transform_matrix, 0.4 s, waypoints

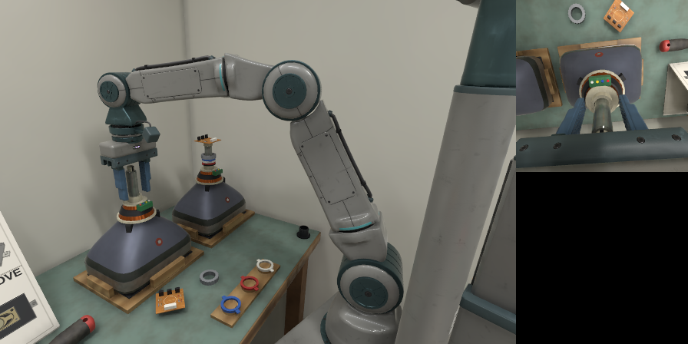R 510 277 975, 0 0 -100, -29 96 0, 50. Camera -140 489 1247, 69 -64 -33, -67 -74 2
matrix: -0.956 -0.293 0.002 0.510 -0.293 0.956 0.000 0.277 -0.002 -0.001 -1.000 0.975; gripper: 0.050

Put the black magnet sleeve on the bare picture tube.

matrix: -0.956 -0.293 0.002 0.470 -0.293 0.956 0.000 0.264 -0.002 0.000 -1.000 0.991
